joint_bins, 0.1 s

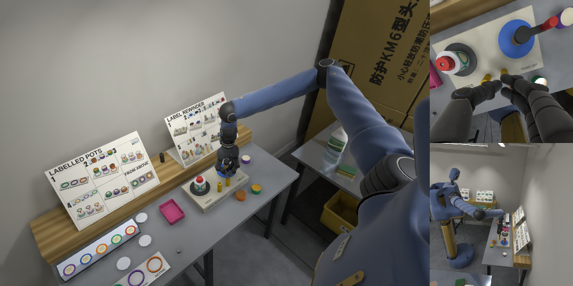R joints 101 65 -119 109 -71 -2 -94, 656 -484 166, 0 1 -100, -69 -73 0, 0, tips 0 -10 176, 15 7 178, -15 9 178. Torso joints 833. Base. Camera 279 354 1155, 35 -67 -66, -88 -47 0

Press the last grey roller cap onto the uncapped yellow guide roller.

126 122 130 131 128 127 131 48 128 125 128 128 134 128 128 130 128 128 128 128 128
